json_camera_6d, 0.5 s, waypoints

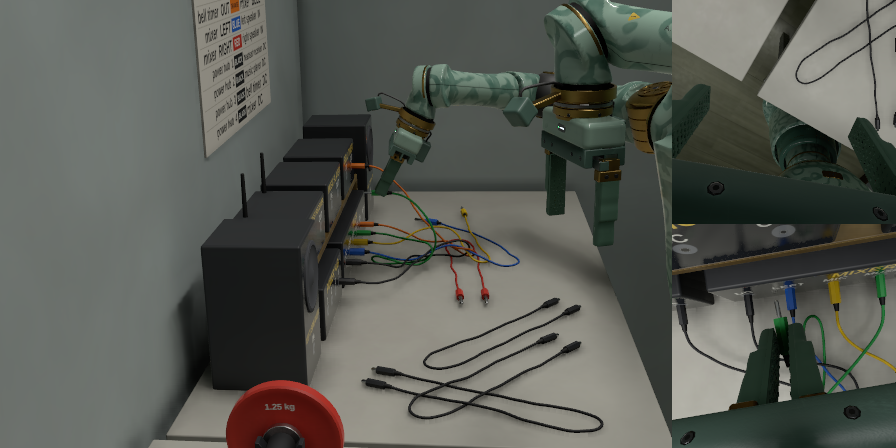R 86 -67 1733, -42 86 29, 6 -30 95, 9. L 274 -6 1056, 4 95 30, -21 -29 94, 110. Base. Camera 622, -4 -95 -30
{"right": {"position": [0.086, -0.067, 1.733], "rotation": [-0.905, -0.419, -0.073, 0.060, -0.296, 0.953], "gripper": 0.009}, "left": {"position": [0.274, -0.006, 1.056], "rotation": [-0.978, 0.098, -0.184, -0.205, -0.286, 0.936], "gripper": 0.110}, "base": [0.000, 0.000, 0.000]}

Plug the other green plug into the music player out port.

{"right": {"position": [0.048, -0.068, 1.747], "rotation": [-0.898, -0.439, -0.006, 0.140, -0.300, 0.944], "gripper": 0.000}, "left": {"position": [0.274, -0.005, 1.056], "rotation": [-0.978, 0.099, -0.184, -0.205, -0.287, 0.936], "gripper": 0.110}, "base": [0.000, 0.000, 0.000]}
